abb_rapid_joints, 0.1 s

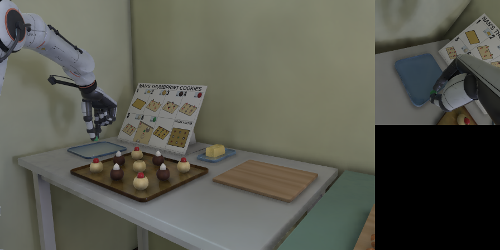R joints -32 21 84 -21 49 2, 642 368 89, -6 -2 -100, 93 37 -6, 0, tips 21 49 177, 23 80 178, 9 62 96, -14 58 85, -30 58 77. Torso joints 320. Base. Camera -85 -568 343, 81 56 -19, 57 -82 -1
MoveAbsJ [-32.1,20.6,84.3,-20.8,49.2,1.8], vmax, fine, tool0;
g_MoveTo 0.3;
Set_thumb [21.4,49.4,176.6];
Set_index [23.2,80.3,178.1];
Set_middle [9.2,61.9,95.7];
Set_ring [-13.5,57.6,85.4];
Set_little [-29.9,57.7,76.5];
Set_torso [319.9];
Set_base [0.0,0.0,0.0];

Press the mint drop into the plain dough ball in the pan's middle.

MoveAbsJ [-27.5,17.3,88.4,-17.5,51.5,-5.8], vmax, fine, tool0;
g_MoveTo 0.0;
Set_thumb [22.4,59.7,173.7];
Set_index [24.4,70.8,175.0];
Set_middle [9.2,61.9,92.0];
Set_ring [-14.6,58.5,81.9];
Set_little [-29.9,58.5,74.0];
Set_base [0.1,0.2,0.0];
